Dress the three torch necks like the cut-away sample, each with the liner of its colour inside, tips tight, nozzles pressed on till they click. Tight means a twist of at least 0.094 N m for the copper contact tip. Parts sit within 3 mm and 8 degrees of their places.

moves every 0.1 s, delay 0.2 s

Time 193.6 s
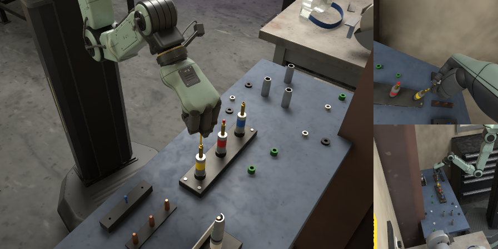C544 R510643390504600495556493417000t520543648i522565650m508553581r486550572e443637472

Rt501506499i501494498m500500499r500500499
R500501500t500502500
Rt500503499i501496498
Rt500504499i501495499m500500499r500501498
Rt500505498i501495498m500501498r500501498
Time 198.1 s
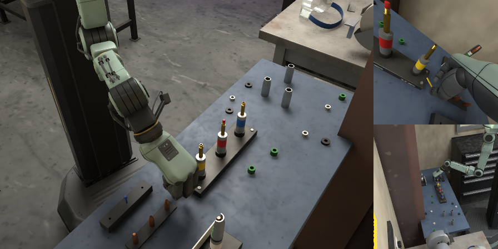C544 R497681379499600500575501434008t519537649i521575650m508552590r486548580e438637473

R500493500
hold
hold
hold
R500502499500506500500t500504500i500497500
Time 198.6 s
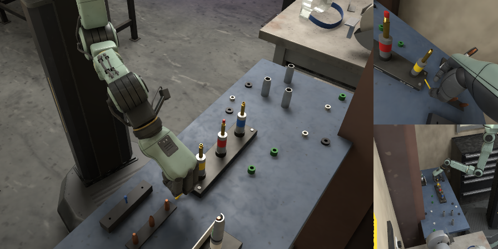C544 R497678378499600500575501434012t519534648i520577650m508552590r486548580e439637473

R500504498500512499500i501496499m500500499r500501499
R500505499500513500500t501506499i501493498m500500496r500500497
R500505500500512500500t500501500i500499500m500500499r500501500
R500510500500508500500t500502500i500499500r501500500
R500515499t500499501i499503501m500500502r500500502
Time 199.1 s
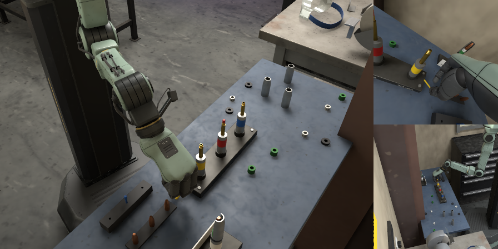C544 R497680378499600500564501423004t519539648i521572649m508553588r486548578e438637474

R500514500t500502500i500499500r500499500
R500511500t500501500i500500501m500500501
R500507500t500504500i500496500
Rt500505500i500496500
R500502500i501495500r500501501
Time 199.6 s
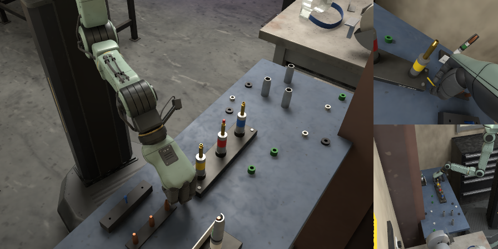C544 R497686378500600500560501420003t519540649i521572650m508552589r487548579e438637476

Rt500504500i501495500
Rt500504500i501495500
Rt500504500i501494500
Rt500504500i501494500
Rt500502499i500496498r500500499
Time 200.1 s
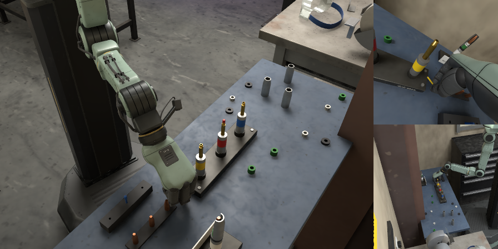C544 R497686377500600500560500420000t520546649i522568651m508552589r487549580e438637476

Rt501506498i501493497m500500497r500500496
Rm500500496
R500499501t500508498i501492498r500500496
R500494501m500500496r500500497
R500487501t501507498m500500496r500500497
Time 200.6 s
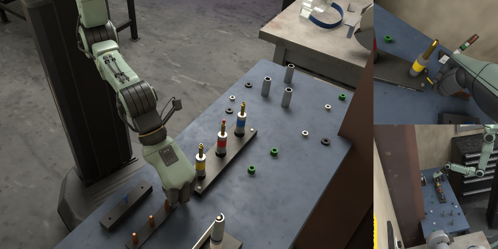C544 R497686377500600500560500420000t520547649i522566650m508552586r487549577e438637476

R500482500m500500496r500500497
R500488500m500500496r500501497
R500496499t501505498i501495498r500501497
Rr500501499
Rm500500501r500500501
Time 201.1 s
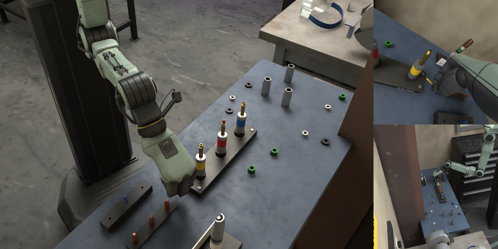C544 R497680378499600500560500420000t519547649i522565651m508553580r487549572e438637475

R500497500t501505499
R502486501498500502500m500500502
R505473501496500504500
R514464501495500507500
R524462500494500509500
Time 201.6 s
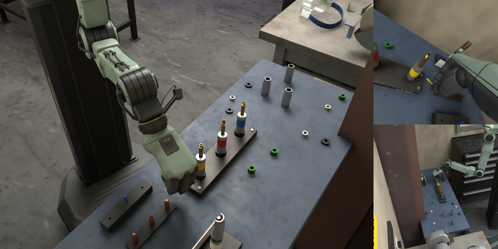C544 R497676378498600498560500420000t519547649i522565650m508553581r487550572e438637475

R535472498493500510500t502506498
R544487497493500510500i501494498
R547505497493500510500t502507498i501493498m500500499r500500499
R545518496493500510500t501506498i501494498m500501498r500501499
R542525497493500510500t501507498i501493498
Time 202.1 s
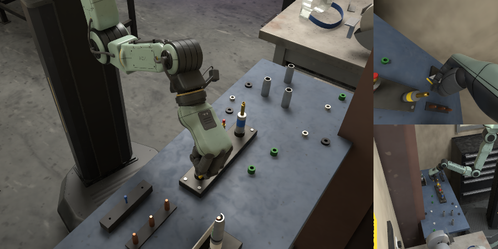C544 R514663376481597486560500420000t520547649i522565650m508553582r487550572e448635467

R540529497492499509500m500500498r500501499
R536531498492499508500r500500498
R530532500494499507500m500500498
R520528500496499504500r500500499
R511523500
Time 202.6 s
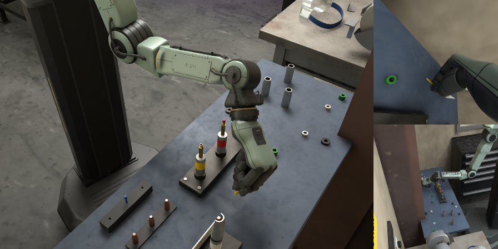C544 R535677374463589473560501420000t520547649i522565651m508553579r487551570e464631462

R504516500
R500509500500500500500t501506498i501495498
R499505500t500502500i500498500
R500504500t500499500i500501500
hold
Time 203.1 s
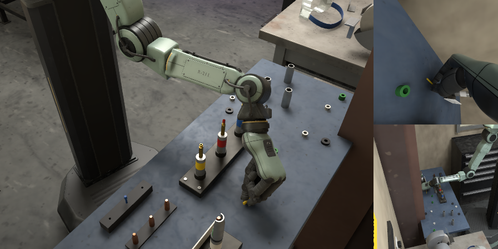C544 R540686374460587471560501420000t520547649i522565650m508553578r487551569e470628461

Ri500502500
Rt500500499i500502500
R499503500t500497500i499505500
R499502500t500493500i499510500m500500502r500499503
R499499500t501492500i499512500m500501505r500499506
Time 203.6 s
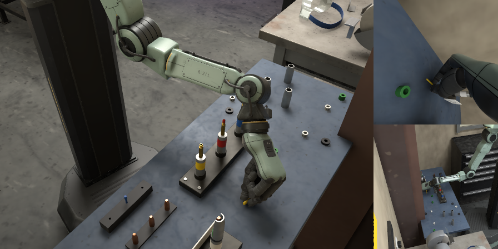C544 R540686374461587471560500420000t519545649i522566650m508553578r487551569e470628461

R499492500t501496500i499511500m500500505r500498507
R499483500501500499500t500499500i499503500m500501505r500499506
R499473500505500493500i500498500r500499504
R497468499509500488500m500500503r500500503
R497469498511500486500i500497500m500500503
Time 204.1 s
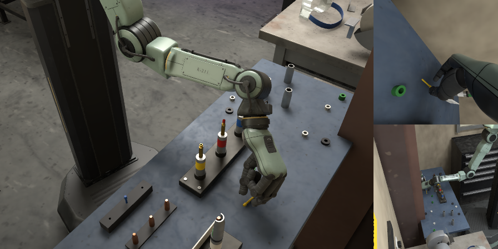C544 R540681375462588472560501420009t520538649i521578650m508554584r487549577e469629461

R497475497510500487500
R499486498507500492500m500500502
hold
Rm500499501
Rm500499501
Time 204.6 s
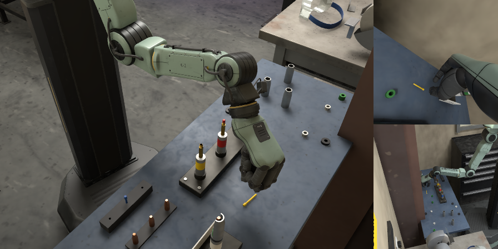C544 R539669374481597487560501420007t519538649i521574650m508554588r487549580e464630458

hold
Rt500495501i499508502
Rt499480503i498524503m500500501
Rt500465502i498539501
Rt500456498i499540497
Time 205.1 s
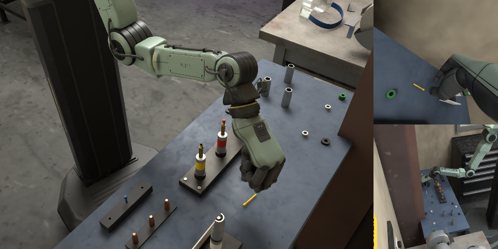C544 R539669374481597487560501420011t519536649i520578651m508553589r487549580e464629458

Rt501467496i501528495
hold
hold
hold
R497501498503500496500t500501500i499493501
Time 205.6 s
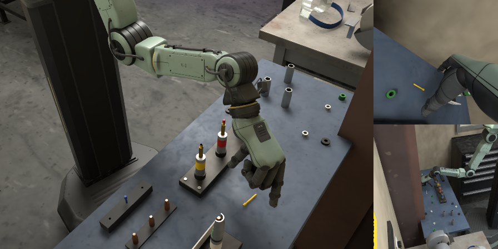C544 R539669374481597487560501420082t519488648i520625648m508553589r487549580e464629458

R495504495506499492500t500504501i500490502
R495510494508498490500t500508501i500488501
R496515495510497488500t500510501i500489501
R497516497511497487500t500511500i500489500
R498516498511497487500t500511500i500490499
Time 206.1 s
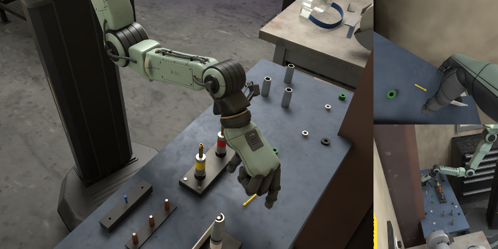C544 R538672373493600496562501422071t520493649i520613650m508553589r487549580e462630457

R498517498511497486500t500511500i500490494
R497517497511498486500t500509499i501490488
R497516497510498487500t500510493i502490484
R498515498509498489500t501511485i502491486
R498515498508498491500t502511481i502491492
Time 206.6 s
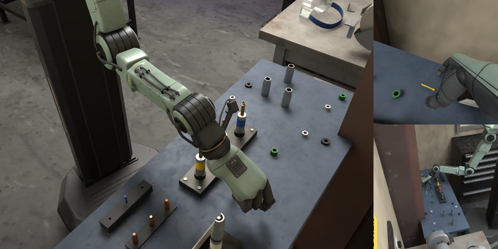C544 R538681373517597517567501426045t520510648i520595641m508553589r487549580e456630453

R499513499506499493500t501508486i501491497
R499508500503500496500t501508494i501490500
Rt500509498i501490500
Rt501509500i501495500
Ri500496500
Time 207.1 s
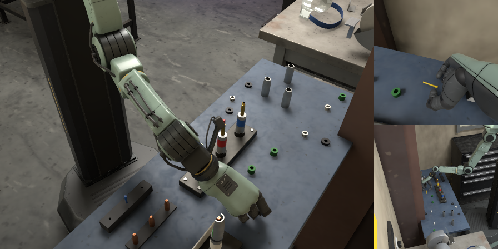C544 R538687372529592528569501427022t522526629i523580631m508553589r487549580e454629449

Rt500506500i500498500
Rt500501500i500499500
Rt500499499i501497499m500499498r500500498
Rt500498500i500499500m500499500r500500499
R499502500t500503500r500500501
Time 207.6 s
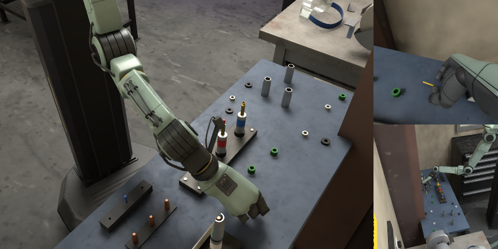C544 R538687372529592528569501427010t522535629i524575631m508553589r487549580e454629449

R499504499t500504500i500501500m500500501
R499507499t500500499r500500501
R500510499t500501499i500496499m500500499r500500498
R500509500t500501500i500498500m500501500r500500499
R500504500t500504501i500496501r500500501
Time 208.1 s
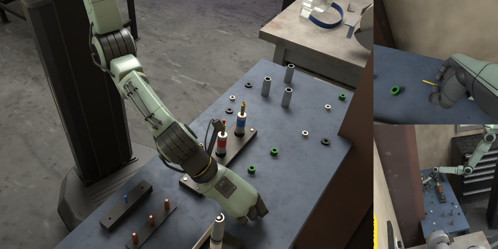C544 R538690372529592528569501427008t522536628i524574630m508552589r487549580e454629449

R500501500t500504501i501496501m500500501r500500501
Rt500504500i501495500
Rt500503500i501494500
R500501500t499503500i500495500
Rt499503500i500496500
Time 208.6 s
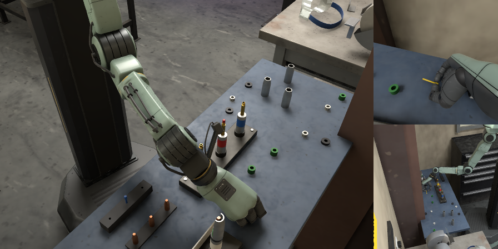C544 R538691372529592528569501427000t523540628i525567631m508552590r487549580e454629449

Rt499504500
Rt500504500
Rt500500499i500498499
R500499500t500502498i501496497m500500497r500500497
R500495500m500499496r500500496
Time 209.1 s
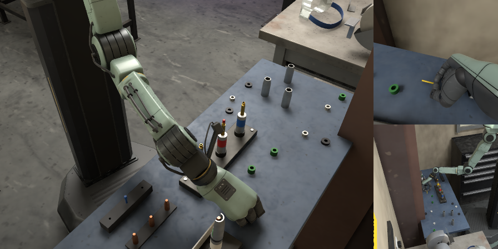C544 R537691372529592528569501427000t522544629i525564631m508552590r487549580e454629449

R501489500t501502500i501497499
R500485500m500500496r500500497
R500489500r500501497
R500495499t500502499m500501497
hold
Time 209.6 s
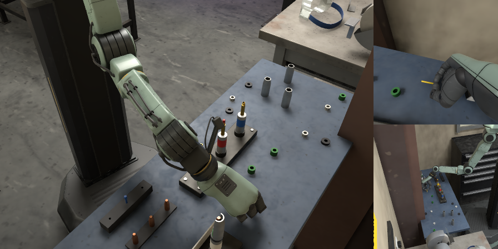C544 R538687372529592528569500427000t523543629i526563631m508552584r487549575e454629449

hold
R500498500
R500485501
R500472501
R500463500
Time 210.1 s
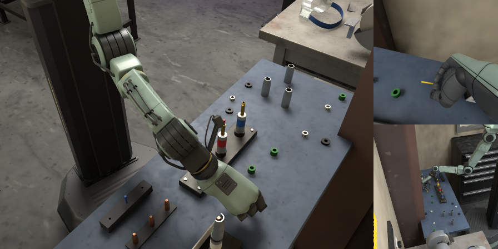C544 R538685372529592528569501427000t522543628i526562631m508552582r487550573e454629449

R500458500
R499454499
R499453499t501503499i500497498m500500499r500500499
R500454499t501504499i500496498m500501498r500500498
R501457499501499500500m500501497r500501497
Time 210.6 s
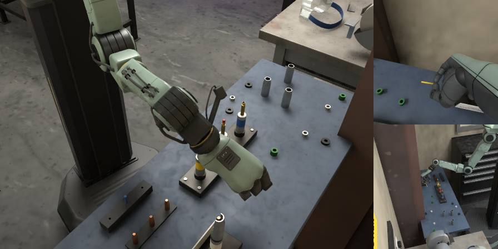C544 R537663372529592527568500427000t522543628i526562631m508552582r487550573e454629449

R501461500
R500466501t501504498m500500498r500501498
R500480501
R500493500
hold
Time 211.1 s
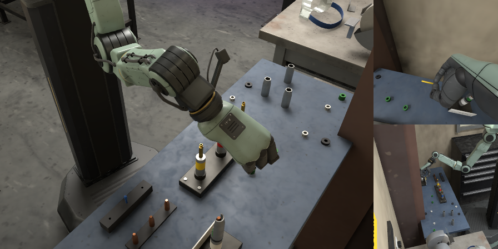C544 R537642372529592528569500427000t523543629i525562631m508553579r487551570e457626444

Rt500502499i500497498m500500501r500500501
R499500501499500500500m500500502r500499502
R497497503496500503500
R494494506493500506500m500500502r500499502
R492494508489500509500
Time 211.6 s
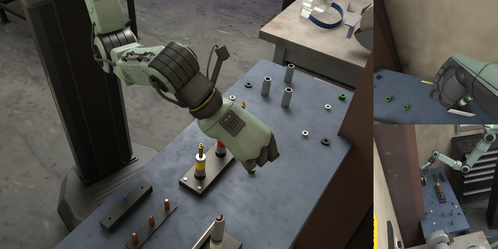C544 R537641372528592527569500427000t522543629i525562631m508553580r487550571e457626443

R491496509487500511500
R491497509486501512500t501503499i501497498
R491497509485501512500t501504498
R491498510485500512500m500500499r500500499
R491498509486500512500i501496497m500500498r500501498
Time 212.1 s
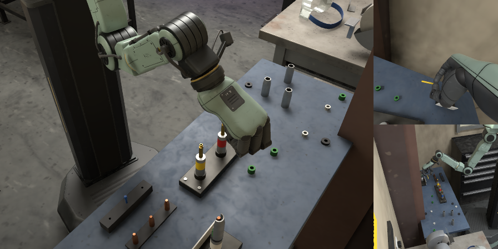C544 R532639376511599505568496427000t523543629i525562631m508553581r487550572e458629450

R491499509486500512500
R491500509486500512500m500500498r500501498
R491501509486500512500
R491501509485501513500
R491501509485501512500
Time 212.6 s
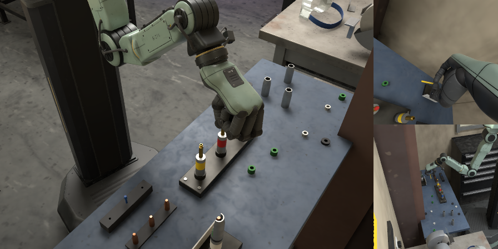C544 R525638379489597477569491429000t523543629i526563631m508553579r487551570e457632460

R491502508486500512500
R491503508486500512500
R491503508486500512500
R490504509486500512500
R490505509485501512500
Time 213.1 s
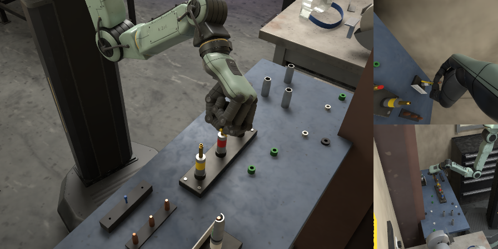C544 R519639383468582453571488431000t523543629i526563631m508553578r487551569e453635471

R491506508485501512500
R491506508486500512500
R491506507486500511500
R492507506487501510500
R492510506490500508500
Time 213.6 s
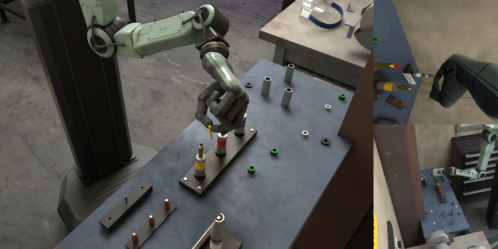C544 R513640387452557433574485434000t523543629i526563631m508553578r487551569e445637479

R492511505494500506500
R495507502i500496498
hold
R500501500t500503499i500497499m500500501r500500501
Rm500500502r500499502
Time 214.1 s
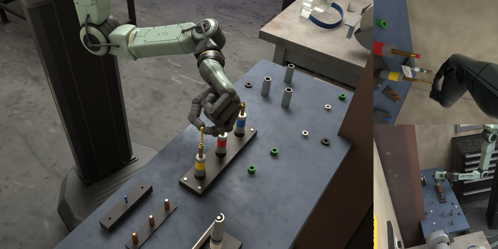C544 R510643389446542427575485436000t523543629i525563631m508553578r487551569e439638483

hold
R500502501500500502500m500500502r500499502
R500503502501500504500
R500503502501500503500
R500503501
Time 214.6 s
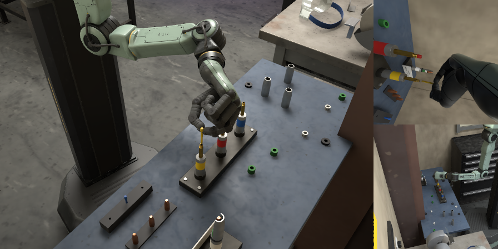C544 R510644389445542427575486436000t523543629i525563632m509553581r487550572e439638483

hold
hold
hold
R500501500
R500503499
R500504499
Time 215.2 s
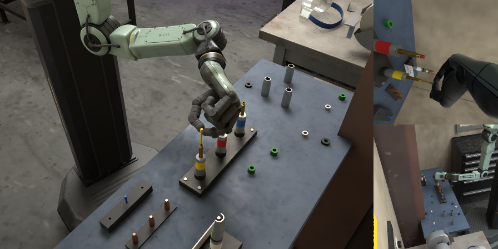C544 R510645389445541428576488436000t523543629i525563632m509553581r487550572e439638483

R500506500
R500512500
R500517500
R500517501
R500515501
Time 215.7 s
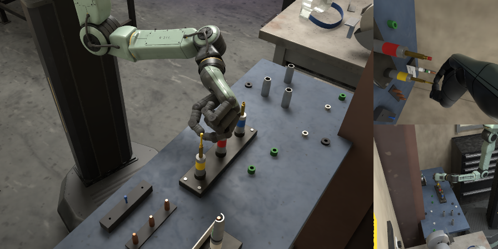C544 R510650389445541428576488436000t523543629i525563632m509553581r487550572e439638483

R500509500
R500503500
hold
hold
R500501499t501502499i501498498m500500501
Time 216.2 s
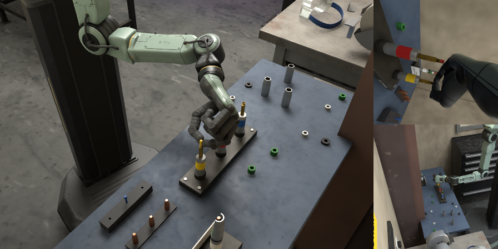C544 R510655389445541427576488436000t522543629i525563632m509553581r487550572e438638483

Rt500501500i500499500
Rt500499500i500501500m500500499
R500499500m500500499
R500498499t500499500i500501500
R500497499t500498500i500502500
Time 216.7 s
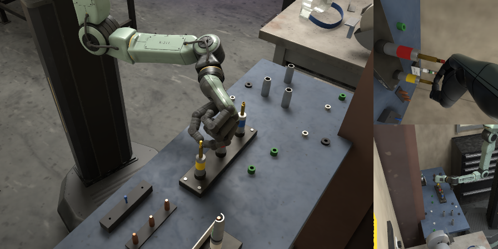C544 R510655389445541427576488436000t522543629i525563632m509553581r487550572e438638483

R500490500t500496500i499506500m500500502r500500502
R499484500t500493500i499510499m500499505r500499504
R500482499t500491500i498512499m499499506r500499505
R500485499t500494500m499500506r500499505
R499491500t500498500
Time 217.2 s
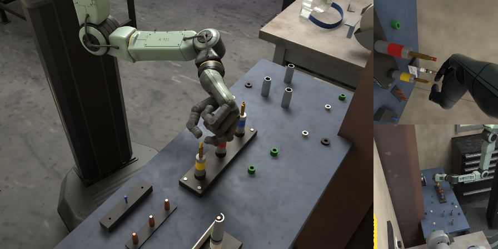C544 R509650389445541427576488436006t522537629i524571631m509552584r487549575e438638483

R499497500t500501500r500500502
Rt500502500m500500501
hold
hold
R500495500e501495500
R500487500e501488500
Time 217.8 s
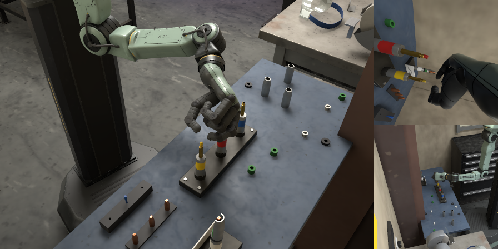C544 R509647389445541428576488436011t522535629i523578631m508552589r487548579e439638483

R500480500e501482500
R500476500e501480499
R500476500e501480500
R500479500e501480500
R500481500e500480500
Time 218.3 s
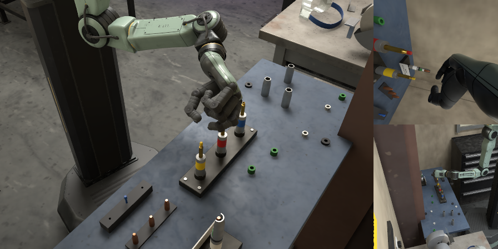C544 R509637389445541427576488436011t522535629i523578631m508552589r487548579e439631483

R500481500e500480500
R500483500e500480500
R500489500e499482500
hold
hold
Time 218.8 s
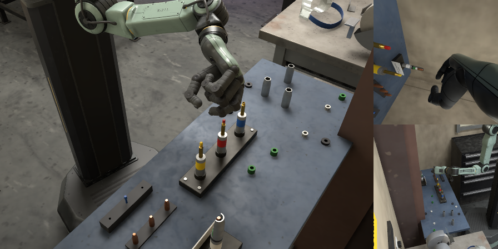C544 R510627389445541428576488436011t522535629i523578631m508552589r487548579e439620483

hold
hold
hold
R500500500504499497500
R499500500509499494500
R498501499513499492500
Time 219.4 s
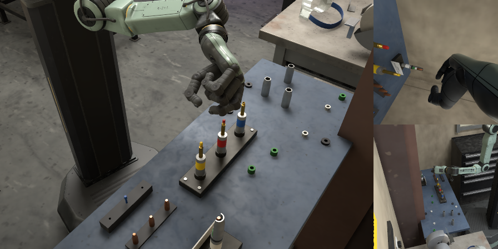C544 R509627389445541428576488436011t522535629i523578631m508552589r487548579e439618483

R499502498515498491500
R499502498515498490500
R499502498515498489500
R499502498516498489500
R498502498516499490500
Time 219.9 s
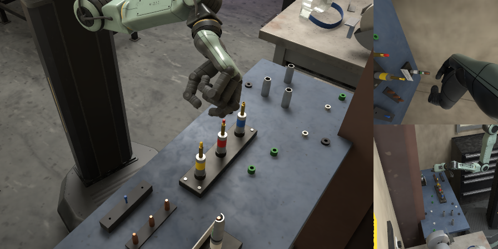C544 R509629389455565439576492436011t522535629i523578631m508552589r487548579e439618482

R497502498515499490500
R498503497515498489500
R498503497515498489500
R497504498516498490500
R498504497516498490500
